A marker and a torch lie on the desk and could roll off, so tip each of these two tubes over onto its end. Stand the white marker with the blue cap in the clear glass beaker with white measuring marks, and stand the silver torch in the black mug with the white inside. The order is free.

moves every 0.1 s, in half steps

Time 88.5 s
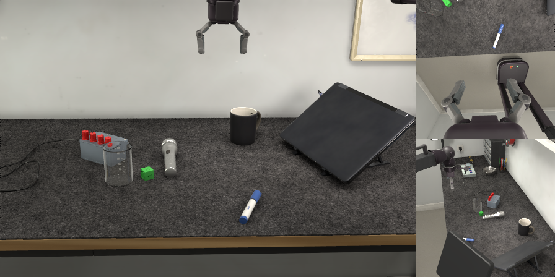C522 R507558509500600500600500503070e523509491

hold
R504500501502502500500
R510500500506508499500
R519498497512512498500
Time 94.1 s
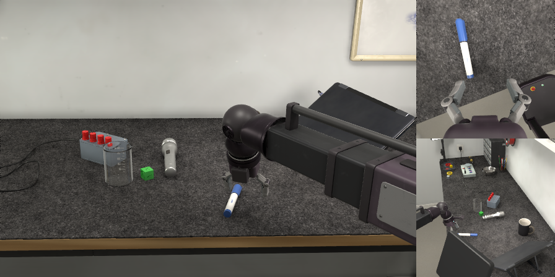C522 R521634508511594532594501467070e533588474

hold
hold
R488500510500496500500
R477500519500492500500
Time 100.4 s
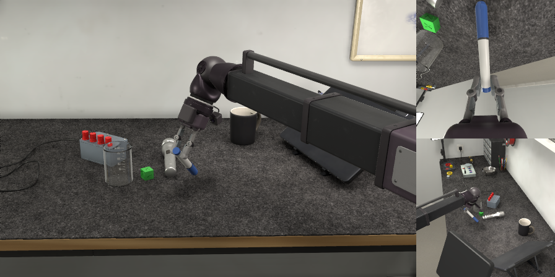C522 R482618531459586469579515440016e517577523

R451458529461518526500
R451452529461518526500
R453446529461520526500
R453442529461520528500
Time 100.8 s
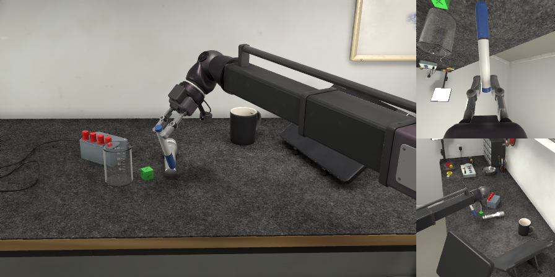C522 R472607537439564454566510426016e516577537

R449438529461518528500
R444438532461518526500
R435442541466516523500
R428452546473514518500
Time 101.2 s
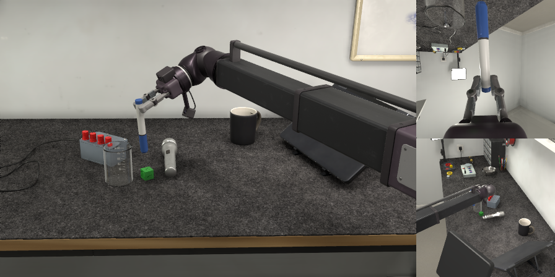C522 R460594546423539449556500417016e512577547

R428470548484508512500
R435486542493504505500
R451496531
R469498519
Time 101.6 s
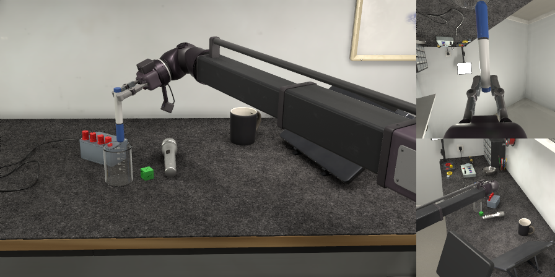C522 R447592554421533449554497416016e501577556

R484498510
R495500505
R500500502
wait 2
R500502500
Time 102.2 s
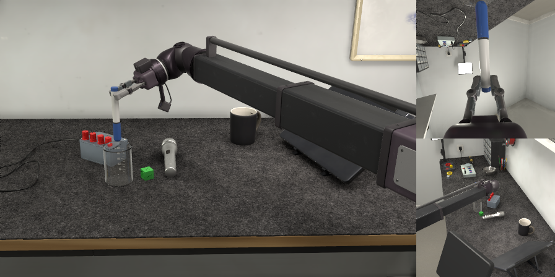C522 R446592555421533449553497416016e499577558

R500514500e500514500
R500530500e500530500
R500544500e500542500
R500554500e498544498
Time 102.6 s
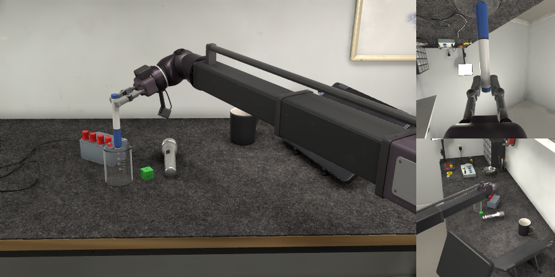C522 R446597555421533449553497415016e499582558

R500556500e498544498
R500552500e498544500
R500550500e500544500
R500550500e500544500
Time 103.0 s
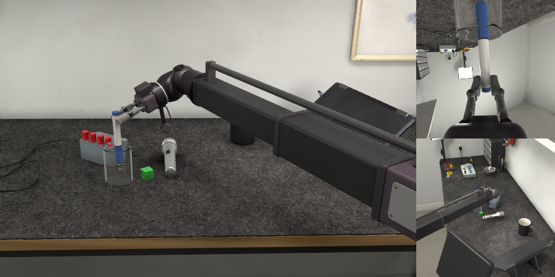C522 R446608555421535449553498415016e498593558

R500550500e500544500
R500548500e500544500
R500542500e502544500
R500530500e502536500
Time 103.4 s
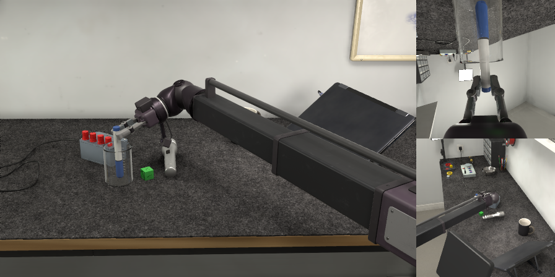C522 R446618555421534449553498415016e498602558

R500512500500500502500
hold
hold
hold
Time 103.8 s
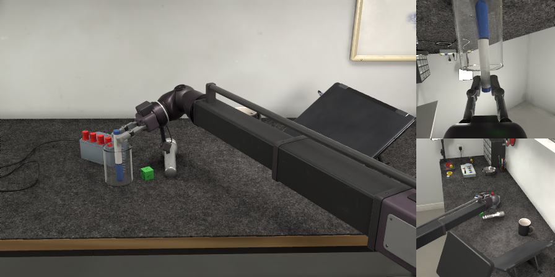C522 R446619555421533449553498415016e499604558

R500502500500500500540
R500502500500500500540
R500502500500500500540
R500500500500500500540
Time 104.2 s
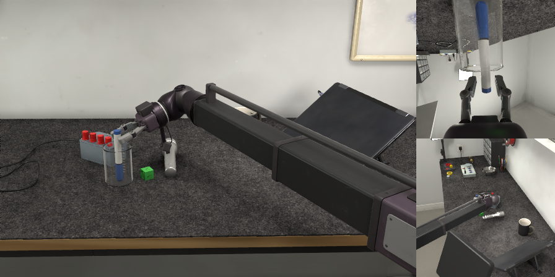C522 R446619555421533449553498415039e499605558

R500500500500500500537
hold
hold
hold
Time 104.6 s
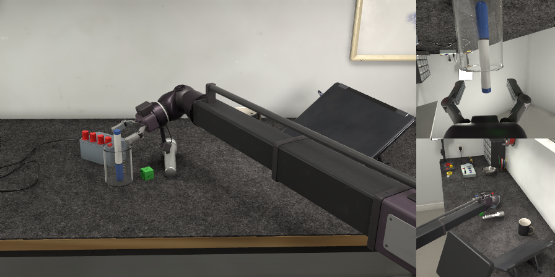C522 R446619555421533449553498415070e499605558

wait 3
R500490500e500490500
R500472500e500472500
R500456500e500460502
R500446500e502454502
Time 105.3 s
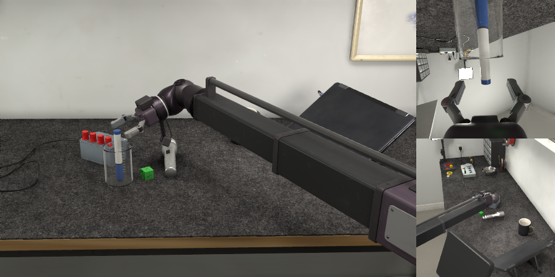C522 R446614555421533449553498415070e499599558

R500442500e502456502
R502446500e502456502
R502452500e500456500
R500464500e498456500
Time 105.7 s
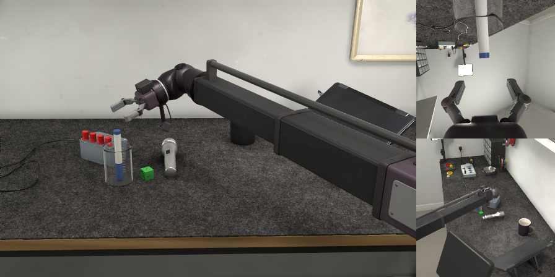C522 R446603555420532449553498415070e499589558

R498480500e498474500
hold
hold
hold
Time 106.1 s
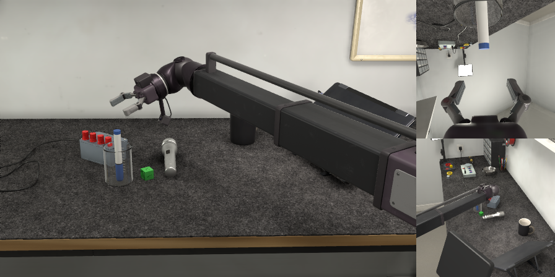C522 R446601555421533449553498415070e499586558

hold
R520502513502500498500
R539508524507496497500
R546526527518488491500
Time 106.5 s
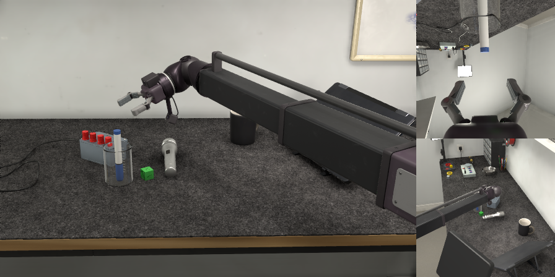C522 R451602558422536449555500417070e502586560

R539548522531482485500
R532558517540478480500
R528560514544476478500
R524560514544474478500
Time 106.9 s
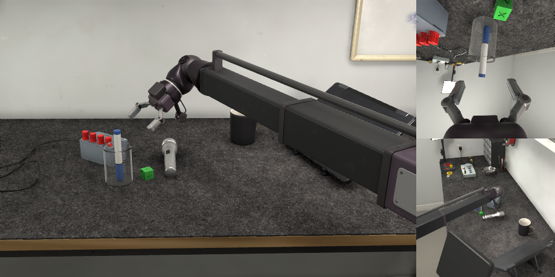C522 R458615561438561451569514429070e503586563

R522556514544474478500
R522552512544476478500
R524548512544476476500
R524542514544474476500
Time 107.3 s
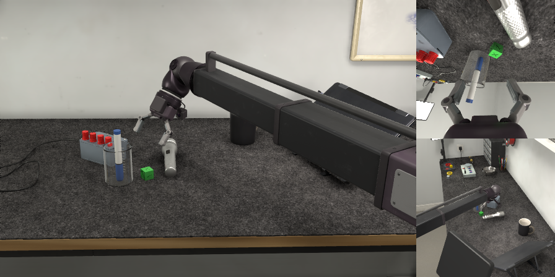C522 R463626563458584465584522450070e499586560

R522536516544474478500
R522532516544476478500
R522526514544476478500
R522518514544476478500
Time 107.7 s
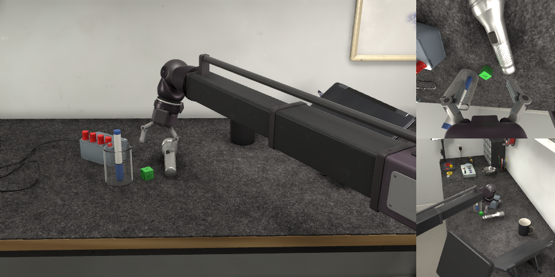C522 R467633566477597489595520475070e495586553

R522510514544476478500
R524504516544476478500
R522500516542476478500
R518494513539478482500
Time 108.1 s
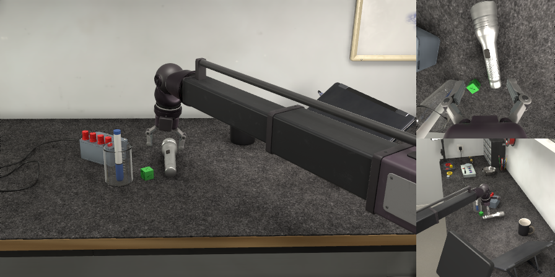C522 R473634569492598517600509497070e493586543

R517490511533482485500
R513488508524486488500
R507492505518490491500
R504496503
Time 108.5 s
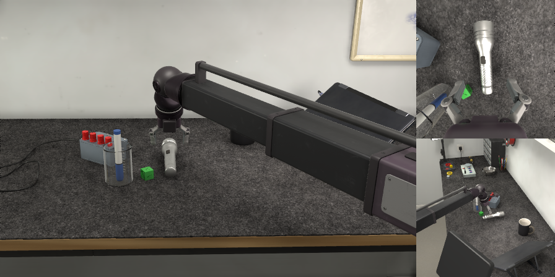C522 R475633570497594533600500508070e493586536

R502498500504500499500
hold
hold
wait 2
R500510500e500510502
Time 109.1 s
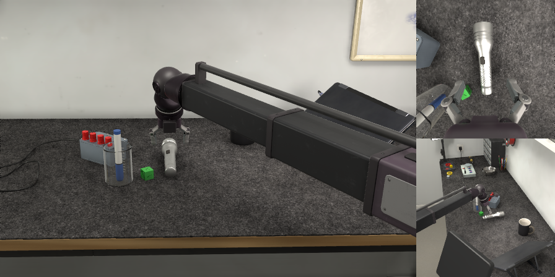C522 R475632571497594534600500508070e493586535

R500526500e500526502
R500542500e500538502
R500552500e499544504
R500554500e499544504
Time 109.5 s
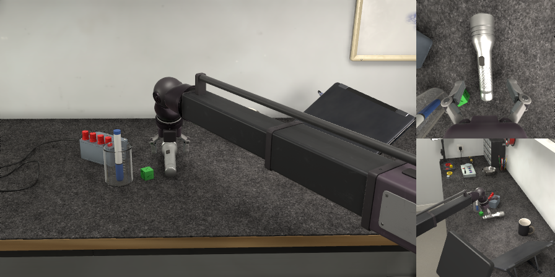C522 R475640570497594533600500507070e493594536

R500550500e500544502
R500538500e500540498
R500520500e500522498
hold
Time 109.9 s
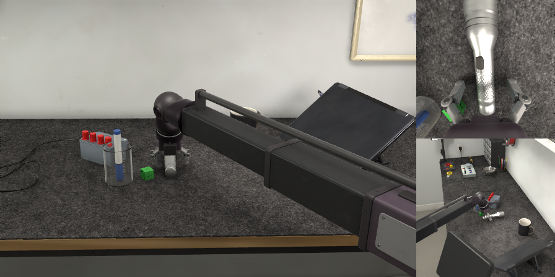C522 R475648571497594534600500507070e493602536

hold
hold
hold
R500500500500500500460
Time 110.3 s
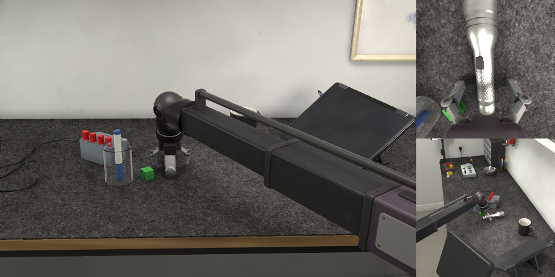C522 R475648571497594534600500507070e493602536

R500500500500500500460
R500500500500500500460
R500500500500500500460
R500500500500500500460
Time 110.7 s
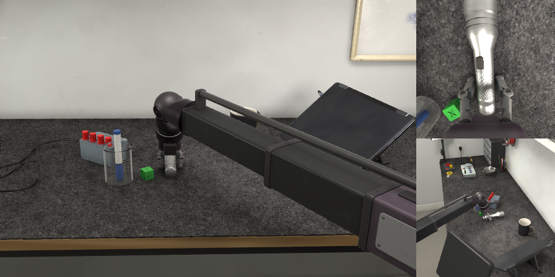C522 R475648571497594534600500507030e493602536

R500500500500500500463
hold
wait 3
R500498502
R500488502e500488502
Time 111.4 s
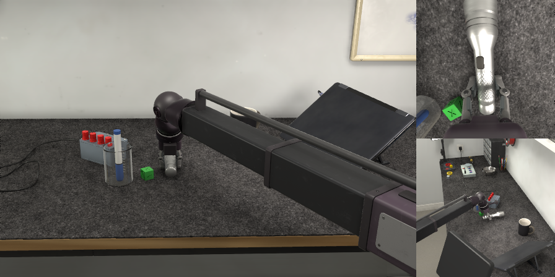C522 R475648570497594534600500507029e493601536

R500474500e500474502
R500458498e500464498
R500444500e501456494
R500438500e501454492
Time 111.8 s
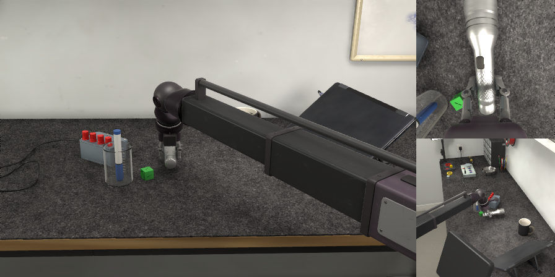C522 R475640571497594534600500507029e493594535

R500440500e501456494
R500442500e500456498
R500442500e502456498
R500444500e502456498
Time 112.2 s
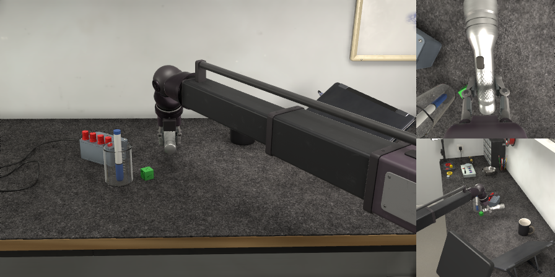C522 R475630571497594535600500507029e493584535

R500444500e502456498
R500444500e502456498
R500448498e502456500
R500458498e501460504
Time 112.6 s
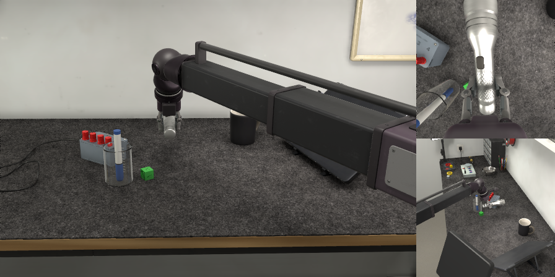C522 R475620571497594535600500507029e493574535

R500476500
hold
R500502500
hold
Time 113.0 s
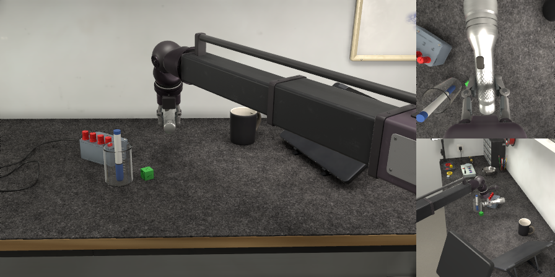C522 R475617571497594533600500507029e493571536

hold
R509502507497492493500
R520504517493484483500
R528504527488476474500
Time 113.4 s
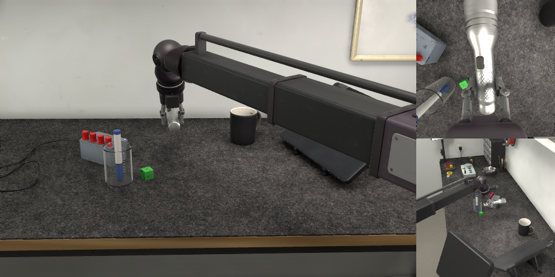C522 R478618573503596530598492516029e493571539

R536504532485472467500
R539500536483468463500
R541496537483466463500
R541492537481466463500
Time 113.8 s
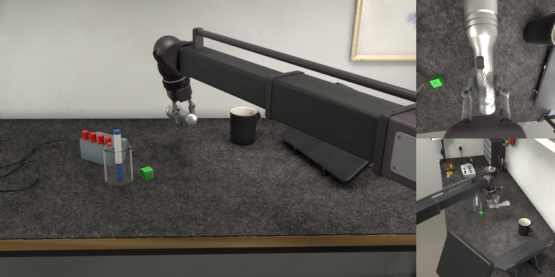C522 R487618580523595520586471541029e491571550

R541488537482466461500
R541484539482464461500
R541480539482464461500
R543476539482466461500
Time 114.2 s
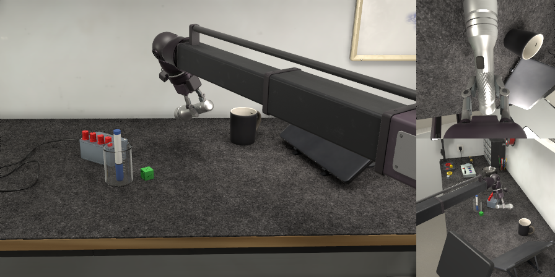C522 R497614589545588516561457567029e489571561

R541472539484466461500
R541468539484466461500
R541466539482466461500
R540464541482464461500
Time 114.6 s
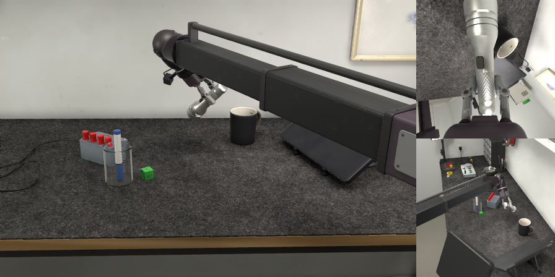C522 R506607598565574518528455585029e488571569

R540462541482464461500
R541460539484464461500
R540458541484466461500
R540458541482466461500
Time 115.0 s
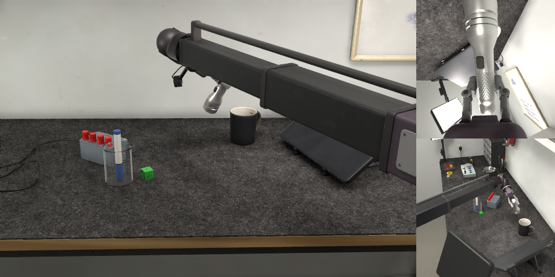C522 R515598607578556528492464593029e490571573

R540458541482464461500
R540458541482464461500
R539458538482466461500
R535462536485468465500
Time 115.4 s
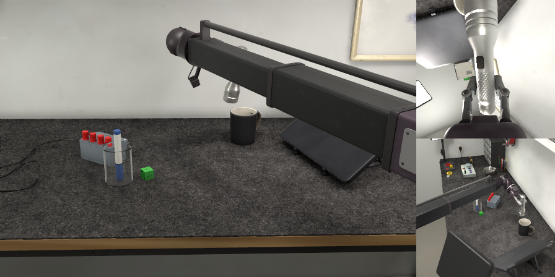C522 R524589616582538543460485590029e495571575

R530468529487472470500
R523478522489480478500
R514486514494488487500
R507492507497492491500
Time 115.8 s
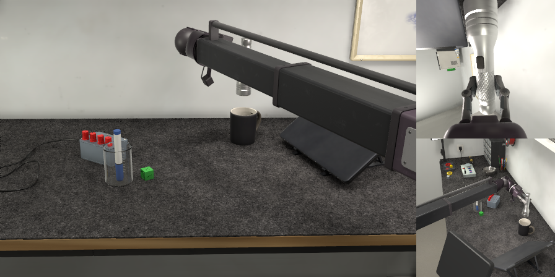C522 R528584621581530551447498585029e500571575

hold
hold
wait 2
R500506500e498508500
R500518500e500520500
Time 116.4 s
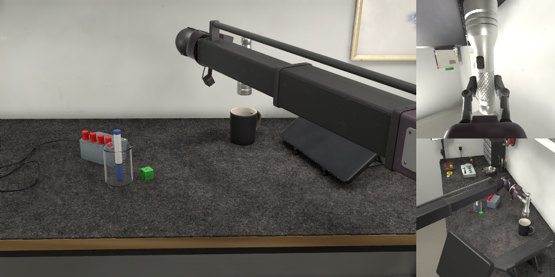C522 R528584621580529552446498584029e501571575

R500532500e500534500
R500544500e500540500
R500554500e500544500
R500556500e502544500
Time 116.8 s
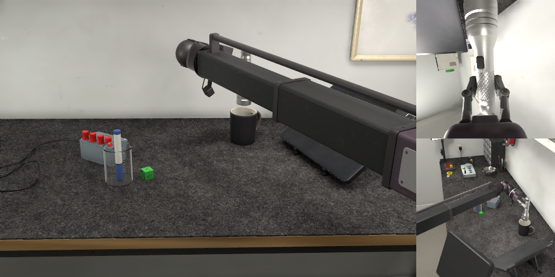C522 R528593621580530552446498584029e501580575

R500554498e500544500
R500548498e500544500
R500548500e500544500
R498550500e500544500
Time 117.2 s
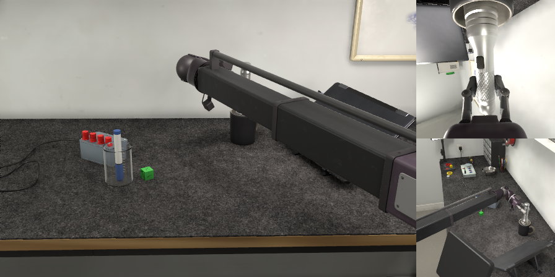C522 R529604621580531552446498584029e501590575

R500550500e500544500
R500550500e500544500
R500548500e500544500
R500546500e500544500
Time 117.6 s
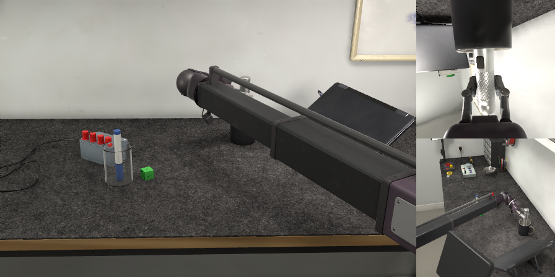C522 R528614621580531552446498584029e501600575

R500540498e498544498
R500528498e498536498
R500512500e498516500
R500500500
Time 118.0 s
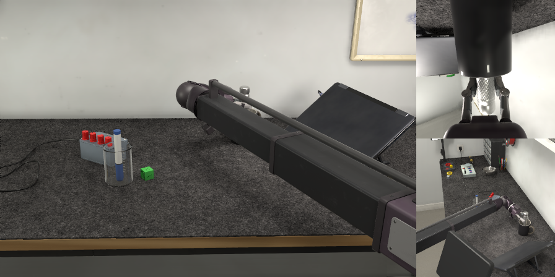C522 R528620621580529552446498584029e501607575

hold
hold
R500500500500500500540
R500500500500500500540
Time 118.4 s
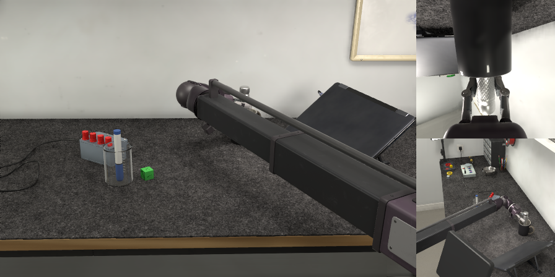C522 R528620621580529552446498584031e501607575

R500500500500500500540
R500500500500500500535
hold
hold
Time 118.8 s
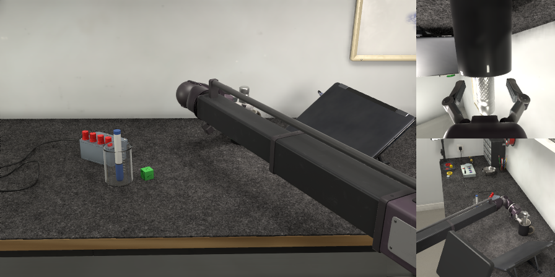C522 R528620621580529552446498584070e501607575

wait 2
R500498500
R500490500e500490500
R500474500e500474500
R500458498e500462500
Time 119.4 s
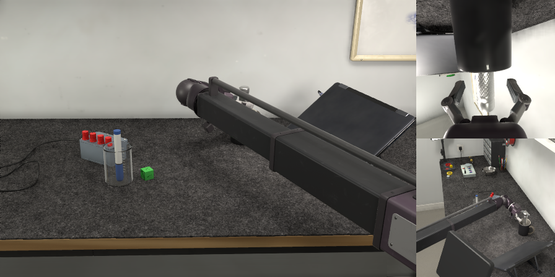C522 R528617621580529552446498584070e501604575

R500448498e498456498
R500442500e498456500
R500444500e498456500
R500448500e500456500
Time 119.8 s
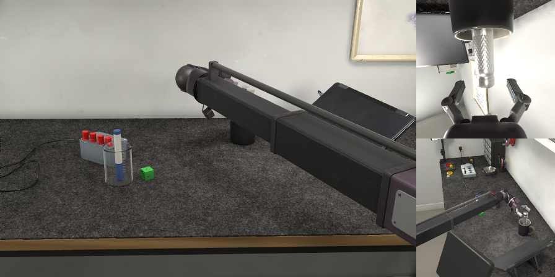C522 R528606621581528552446498584070e501594575

R500450500e500456500
R500450500e500456500
R500448500e500456500
R500450500e500456500
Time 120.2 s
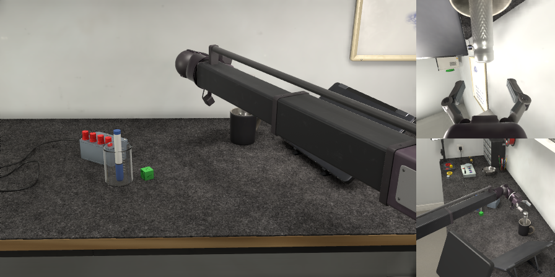C522 R528596621581528552446498584070e500584575

R500458500e502456502
R500472500e502466502
hold
hold
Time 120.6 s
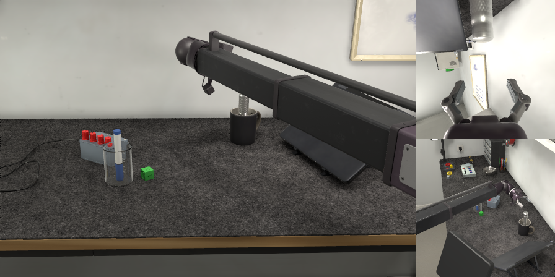C522 R528590621580530552446498584070e501577575

hold
hold
hold
hold
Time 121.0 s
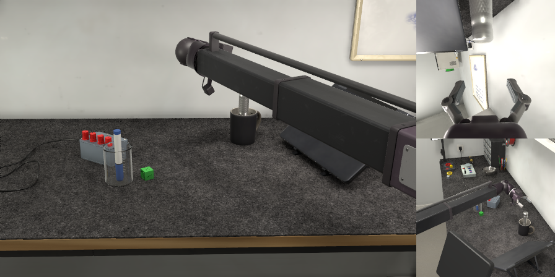C522 R528591621580529552446498584070e501578575

hold
hold
hold
hold
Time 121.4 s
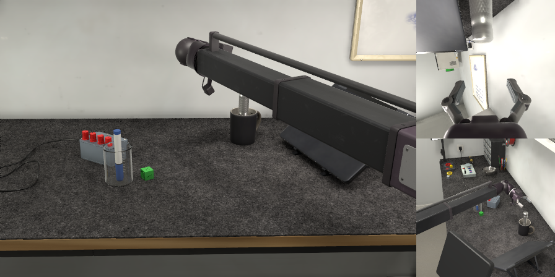C522 R528591621580529552446498584070e501578575

done
